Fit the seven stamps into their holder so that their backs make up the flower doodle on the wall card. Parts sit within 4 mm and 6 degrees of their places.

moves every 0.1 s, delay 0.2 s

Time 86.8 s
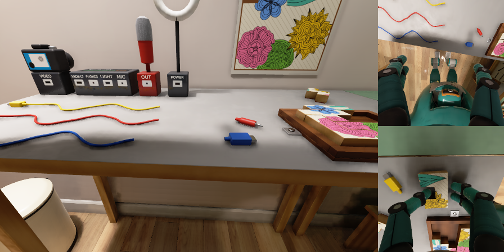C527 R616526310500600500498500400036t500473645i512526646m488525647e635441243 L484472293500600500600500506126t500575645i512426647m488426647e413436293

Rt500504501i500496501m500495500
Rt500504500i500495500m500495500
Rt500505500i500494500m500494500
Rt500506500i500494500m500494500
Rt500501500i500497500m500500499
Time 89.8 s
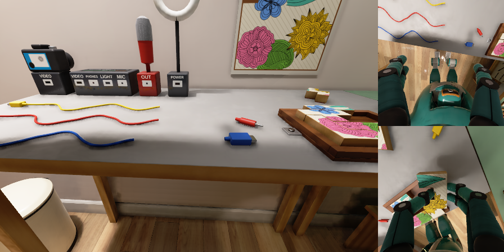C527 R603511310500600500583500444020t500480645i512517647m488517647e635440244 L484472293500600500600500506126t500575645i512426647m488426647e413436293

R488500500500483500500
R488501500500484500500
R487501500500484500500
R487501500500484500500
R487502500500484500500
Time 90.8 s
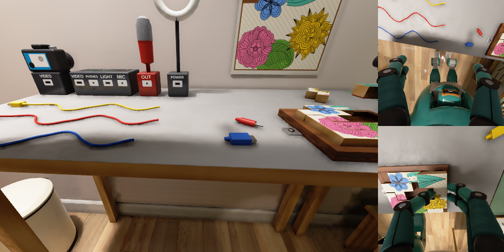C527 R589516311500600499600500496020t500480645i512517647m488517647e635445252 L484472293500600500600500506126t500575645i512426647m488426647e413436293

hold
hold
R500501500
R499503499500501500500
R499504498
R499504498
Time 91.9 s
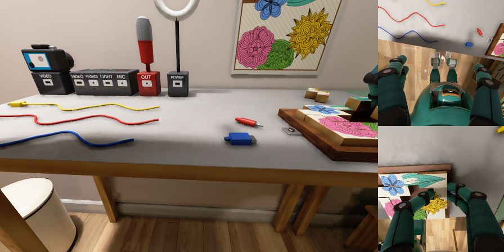C527 R588521310500600500600500495020t500480645i512517647m488517647e635447253 L484472293500600500600500506126t500575645i512426647m488426647e413436293

R499504499
R499503499
R499502499
R498501499
hold
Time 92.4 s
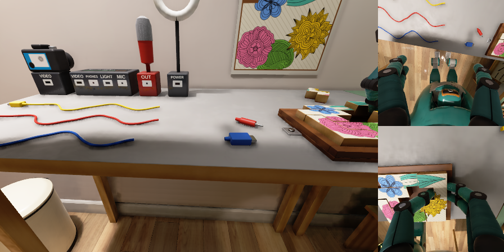C527 R588523310500600500600500495020t500480645i512517647m488517647e635448254 L484472293500600500600500506126t500575645i512426647m488426647e413436293

R500500500
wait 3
R500501500
R500502500
R500502500
hold
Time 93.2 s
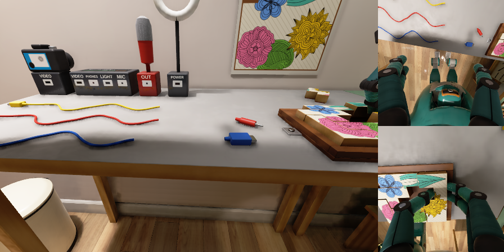C527 R588523309500600500600500495020t500480645i512517647m488517647e635448254 L484472293500600500600500506126t500575645i512426647m488426647e413436293

R501500500
hold
R501500500
hold
hold
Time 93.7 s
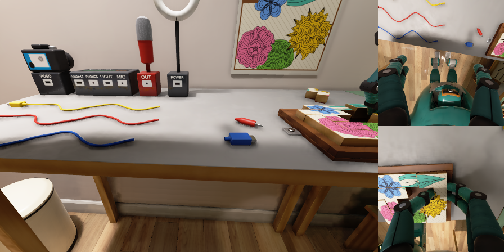C527 R588524309500600500600500495020t500480645i512517647m488517647e635448254 L484472293500600500600500506126t500575645i512426647m488426647e413436293

Rt500511496i500491497m500490497
Rt500504499i500497499m500497499
Rt500499500i500501500m500501500
Rt500498500i500502500m500502500
Rt500497500i500503500m500503500
Rt500497500i500504500m500504500
hold
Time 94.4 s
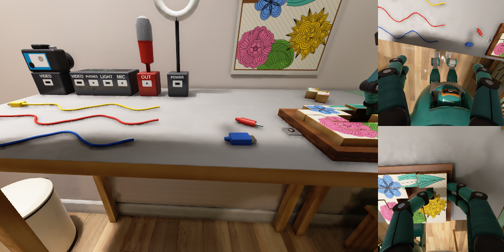C527 R588524309500600500600500495024t500478646i512519647m488519647e635448254 L484472293500600500600500506126t500575645i512426647m488426647e413436293

Rt500499500i500503500m500504500
Rm500502500
hold
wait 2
R500486500
R501472503500501500500
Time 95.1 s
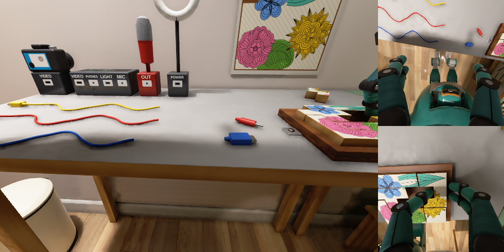C527 R588524309500600500600500495031t500475646i512523647m488523647e635448254 L484472293500600500600500506126t500575645i512426647m488426647e413436293

R502472512500506500500
R503480522500511500500t500497500i500504500m500504500
R503489529500513500500t500496500
R504495534500515500500t500497500
R503499535500516500500t500494500i500506500m500506500
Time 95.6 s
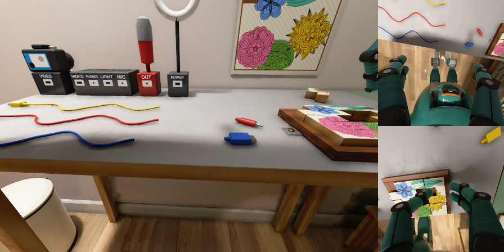C527 R589512316500600500599500484034t500474646i512525647m488525647e634448255 L484472293500600500600500506126t500575645i512426647m488426647e413436293

R503500534500516500500t500497500i500503500m500503500
R503500533500516499500t500492500i500508500m500507500
R504500533501516499500t500497500i500503500m500503500
R503500533501515500500t500492500i500509500m500509500e486507523
R504500532500515500500t500497500i500503500m500503500
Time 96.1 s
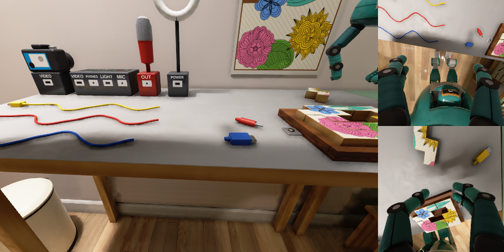C527 R591512335500600499589500455048t500467646i512532647m488532647e629457269 L484472293500600500600500506126t500575645i512426647m488426647e413436293

R504501533501515499500t500493500i500507500m500507500
R504506532501513499500
R503514525501507500500
R502522515
R502517507
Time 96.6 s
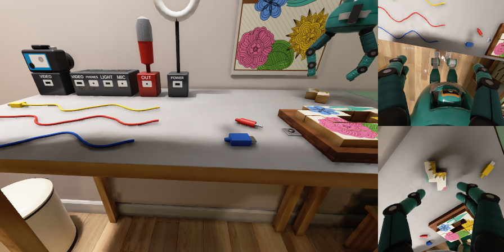C527 R593514352500600499575500434063t500459646i512539647m488539647e620462282 L484473293500600500600500506126t500575645i512426647m488426647e413436293

hold
hold
hold
R499505501
R498510502
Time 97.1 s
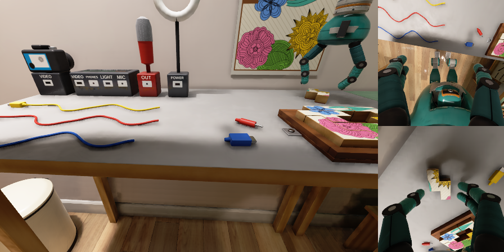C527 R594519355500600500575500433065t500458646i512540647m488540647e618465284 L484473293500600500600500506126t500575645i512426647m488426647e413436293

R498512502
R498511502
R499511501
R500511500500500499500
R500507500
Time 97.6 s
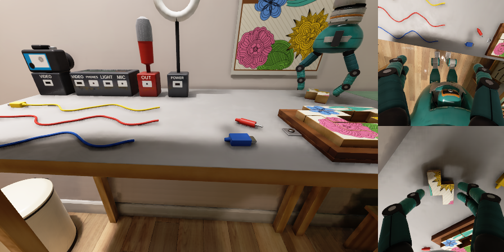C527 R593524356500600500575500433065t500458646i512540647m488540647e618467285 L484473293500600500600500506126t500575645i512426647m488426647e413436293

hold
R500500500
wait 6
R500499499
R500498498t500504500i500496500m500496500
R500498498t500505500i500495500m500495500
hold
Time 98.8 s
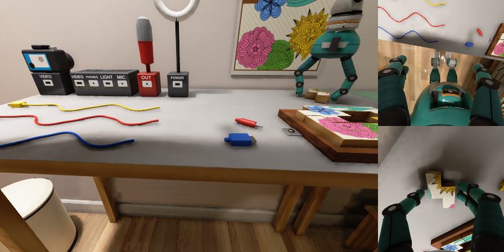C527 R593527355501600500575499433065t500458646i512540647m488540647e617468285 L484473293500600500600500506126t500575645i512426647m488426647e413436293

Rt500505500i500495500m500495500
Rt500505500i500495500m500494500
Rt500505500i500494500
Rt500506500i500494500m500494500
Rt500501499i500498499m500499499
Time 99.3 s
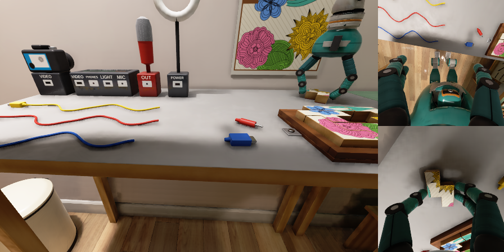C527 R593526355501600500575499433052t500465646i512534647m488534647e618468284 L484473293500600500600500506126t500575645i512426647m488426647e413436293

Rt500506499i500496499m500495499
Rt500511497i500492498m500492498
Rt500515497i500489498m500489498
hold
Rt500514497m500488498
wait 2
R499488500
R499477499500502500500
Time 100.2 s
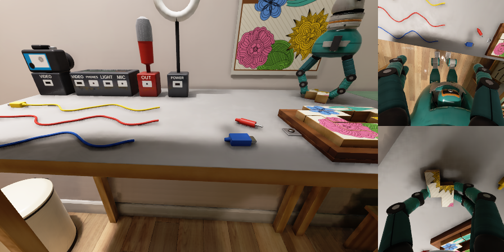C527 R593526355501600500575499433046t500468645i512531647m488531647e618468284 L484473293500600500600500506126t500575645i512426647m488426647e413436293

R499472497501507500500
R498474494500512501500
R495480487500514501500
R491487480500514500500
R490492476499514500500
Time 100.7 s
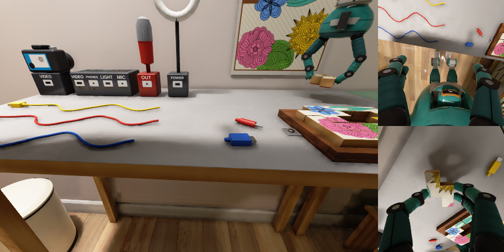C527 R592514353500600501566500425046t500468645i512531647m488531647e619463283 L484473293500600500600500506126t500575645i512426647m488426647e413436293

R490496475499515500500
R490499474500515500500
R489500474500514501500
R489500474499514501500
R489500473499514501500
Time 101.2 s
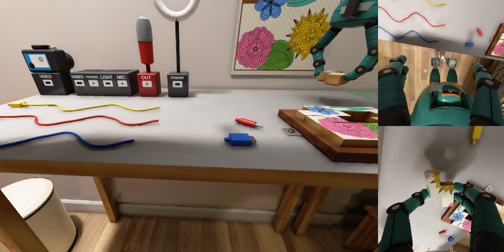C527 R587511340501600501543501410046t500468645i512531647m488531647e624460276 L484473293500600500600500506126t500575645i512426647m488426647e413436293

R490500473499514500500
R490500473499514500500
R490500473500514500500
R490500473500514501500
R490500473499514501500
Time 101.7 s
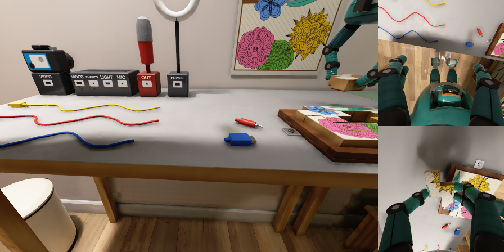C527 R581512325500600500517500402046t500468645i512531647m488531647e629456269 L484473293500600500600500506126t500575645i512426647m488426647e413437293

R490500474499514500500
R490501474500511500500
R490504475500506501500
R493512482
R496519490
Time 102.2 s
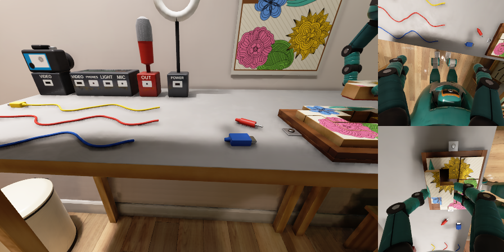C527 R575512311500600501494501400046t500468645i512531647m488531647e632452262 L484473293500600500600500506126t500575645i512426647m488426647e413436293

R498514496499500500500
hold
hold
R500500500
hold
hold
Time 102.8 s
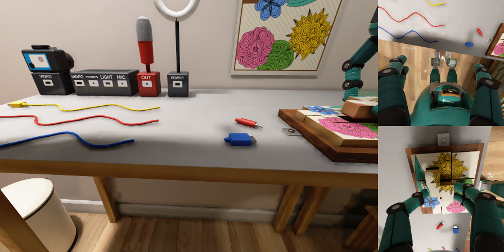C527 R573518307499600500493500400046t500468645i512531647m488531647e633453261 L484473293500600500600500506126t500575645i512426647m488426647e413436293

R501501501
R502501501500501500500
R502501502
R502502502
hold
R500502500
hold
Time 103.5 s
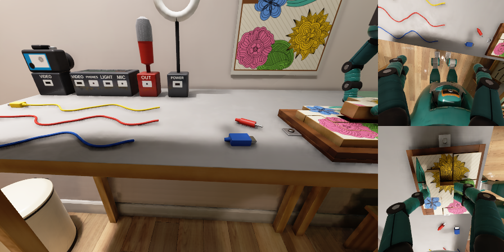C527 R574518307499600500492500400046t500468645i512531647m488531647e633453261 L484473293500600500600500506126t500575645i512426647m488426647e413436293

hold
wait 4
R500499499
hold
hold
hold
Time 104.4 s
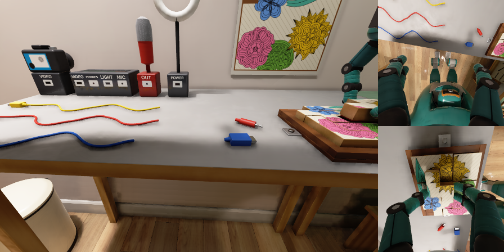C527 R574519307499600500492500400046t500468645i512531647m488531647e633453261 L484473293500600500600500506126t500575645i512426647m488426647e413436293

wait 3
R500501500
Re499497500
R500501500
R500500500
R500501500
R500502500
R499502500
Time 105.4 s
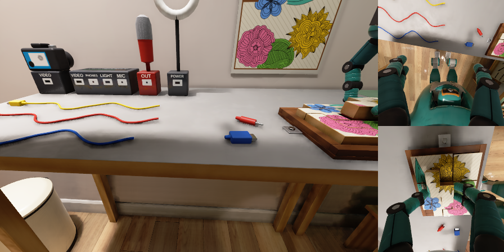C527 R574518307499600500492500400046t500468645i512531647m488531647e633451261 L484471293500600500600500506126t500575645i512426647m488426647e413436293

R499502500
R500502500
hold
R500502500
hold
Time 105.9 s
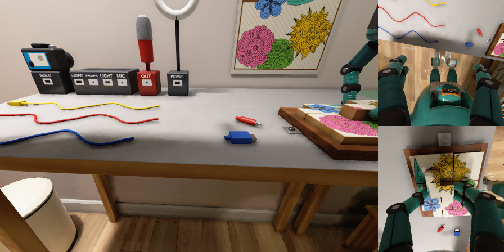C527 R574519307499600500492500400046t500468645i512531647m488531647e633452261 L484472294500600500600500506126t500575645i512426647m488426647e413436293

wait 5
Rt500507499i500494499m500494499
Rt500501500i500499500m500499500
Rt500499500i500502500m500502500
Rt500498500i500503500m500503500
Rt500497500i500504500m500504500
Rt500497500
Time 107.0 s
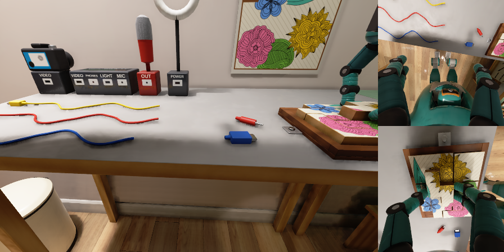C527 R574520307499600500492500400049t500466646i512532647m488532647e632452261 L484472294500600500600500506126t500575645i512426647m488426647e413436293

Rm500503500
hold
Rm500501500
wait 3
R501486500
R502471500t500496500i500504500m500503500
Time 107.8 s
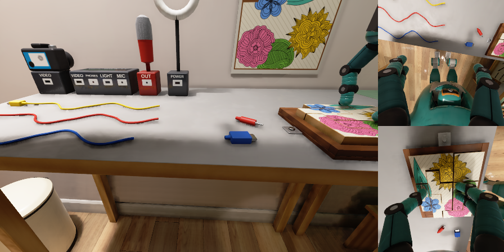C527 R574520307499600500492500400056t500463646i512536647m488536647e632452261 L484472294500600500600500506126t500575645i512426647m488426647e413436293

R504466499t500495500i500505500m500504500
R509469498t500497500i500504500
R517473497t500490500i500510500m500510500
R523476496t500496500i500504500m500504500
R527479494t500489500i500511500m500511500
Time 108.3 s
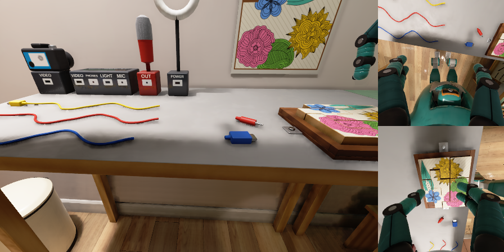C527 R576507307499600500492500400063t500459646i512539647m488539647e633447258 L484472294500600500600500506126t500575645i512426647m488426647e413436293

R528482493t500496500i500504500m500504500
R528482494t500489500i500512500m500512500
R527482495t500496499i500504499m500504499
R527482494t500489499i500511499m500511499
R526483494t500483499i500516499m500516499
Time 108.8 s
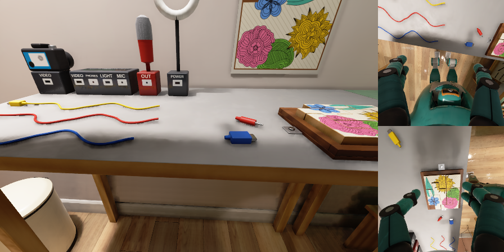C527 R590495304499600500492500400084t500449646i512550647m488550647e634438243 L484472293500600500600500506126t500575645i512426647m488426647e413436293

R516489497t500480500i500515501m500515501
R505497499i500512500m500512500
Ri500508500m500508500
hold
hold
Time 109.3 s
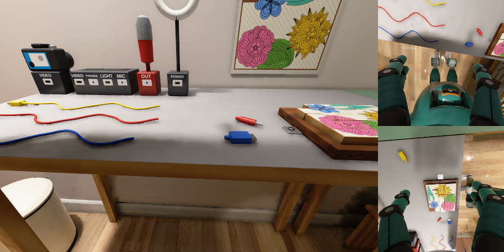C527 R600489302499600500492500400126t500426645i512569647m488569647e634433235 L484472294500600500600500506126t500575645i512426647m488426647e413436293

hold
hold
hold
hold
hold
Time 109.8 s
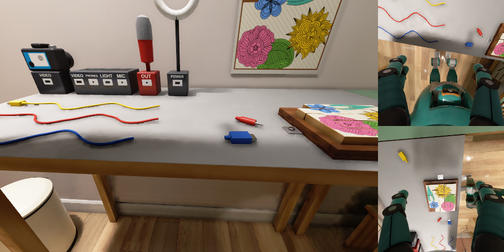C527 R600489301499600500492500400126t500425645i512575647m488575647e634433235 L484472294500600500600500506126t500575645i512426647m488426647e413436293

hold
hold
hold
